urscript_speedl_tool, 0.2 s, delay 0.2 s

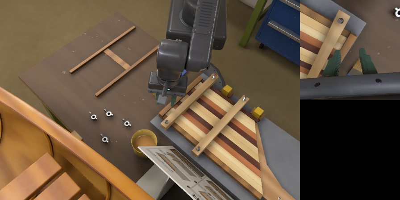R 64 757 464, 0 100 0, -99 0 15, 35. Base. Camera 846, 2 85 53, 100 -2 0

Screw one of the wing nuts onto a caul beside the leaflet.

speedl(in_tool([0.026, 0.168, 0.041, 0.00, 0.03, -1.37]), a=5)
rq_move(185)
set_base([0.000, 0.000, 0.00])
